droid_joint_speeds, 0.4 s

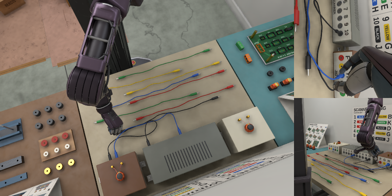R joints -45 93 -59 116 -36 -76 133, 78 -514 86, -16 -52 -84, 94 -34 3, 9, tips 12 24 105, 13 55 105, 6 36 63, -8 34 56, -18 33 50. Torso joints 788. Base. Camera 299 -653 965, -12 34 -93, 98 21 -5

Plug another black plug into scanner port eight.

[0.14, -0.04, 0.12, 0.13, 0.60, 0.00, 0.02, 0.88, 0.000, 0.000, 0.000, 0.000, 0.000, 0.000, 0.000, 0.000, 0.000, 0.000, 0.000, 0.000, 0.000, 0.000, 0.000, 0.000, 0.000, 0.000, 0.000]
